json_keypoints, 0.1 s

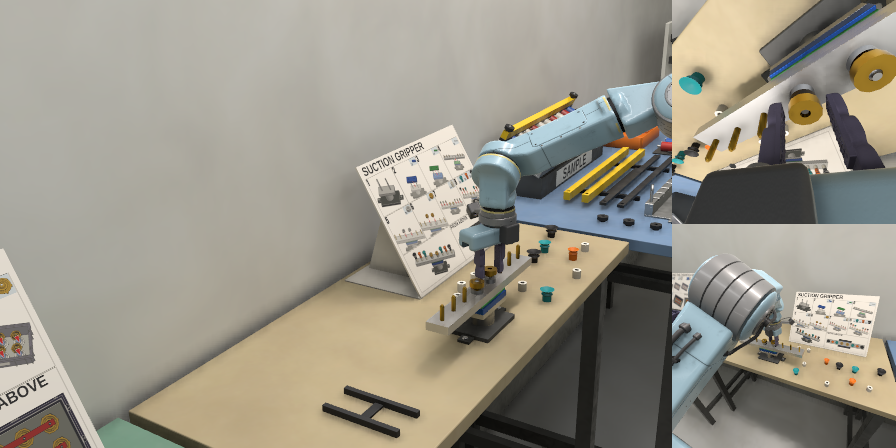R 614 -56 109, 0 0 -100, 38 92 0, 36. Base. Camera 28 1241 715, 56 -76 -34, -81 -58 -5
{"arm": {"points": [614.1, -55.9, 229.2, 603.2, -81.6, 109.3, 624.7, -30.2, 109.2]}, "base": [0.0, 0.0, 0.000]}

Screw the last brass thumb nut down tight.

{"arm": {"points": [615.4, -54.1, 229.2, 611.3, -63.2, 109.2, 619.0, -44.7, 109.2]}}
